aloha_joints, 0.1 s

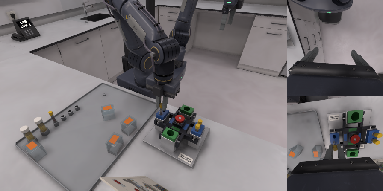R joints 97 2 73 106 -22 66 68, 332 -409 1044, 0 0 -100, 100 8 0, 14. L joints -45 8 -13 85 -15 98 31, 356 125 1226, 0 0 -100, 0 100 0, 110. Torso joints 529. Base. Camera 584 -817 1471, -50 60 -62, 78 63 -2
[-0.786, 0.131, -0.223, 1.490, -0.267, 1.711, 0.550, 1.00, 1.702, 0.031, 1.277, 1.858, -0.378, 1.156, 1.193, 0.13, 0.529, 0.000, 0.000, 0.000]

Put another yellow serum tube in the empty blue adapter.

[-0.786, 0.131, -0.223, 1.490, -0.268, 1.711, 0.550, 1.00, 1.661, 0.097, 1.266, 1.891, -0.458, 1.123, 1.264, 0.09, 0.529, 0.000, 0.000, 0.000]
